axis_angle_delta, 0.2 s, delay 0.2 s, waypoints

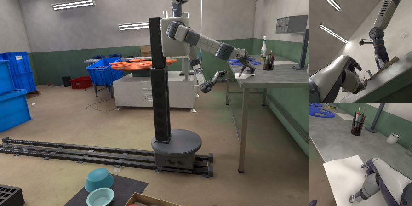R 571 136 812, -15 28 -95, 88 47 0, 66, tips 15 -9 123, 16 100 125, 6 44 74, -10 40 67, -21 39 60. L 438 169 802, 99 15 0, 0 0 -100, 23, tips 15 -20 124, 15 -73 125, 6 -44 74, -10 -40 66, -22 -39 59. Base. Camera 303 -1618 1146, -27 91 -30, 96 26 -7

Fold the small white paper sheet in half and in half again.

right position: -0.5 1.4 -0.7; rotation: 0.06 0.11 0.99 12.7; gripper: 6.0; thumb: -0.1 0.2 0.0; index: 0.0 -0.7 0.1; middle: 0.0 0.1 0.1; ring: 0.0 0.0 -0.1; little: 0.0 0.0 0.0
left position: 0.1 0.1 0.0; rotation: 0.75 0.44 -0.50 0.3; gripper: 2.3; thumb: 0.0 0.0 0.0; index: -0.1 0.0 0.0; middle: 0.0 0.0 -0.1; ring: 0.0 0.0 0.0; little: 0.0 0.0 -0.1
base: 0.0 0.0 0.0
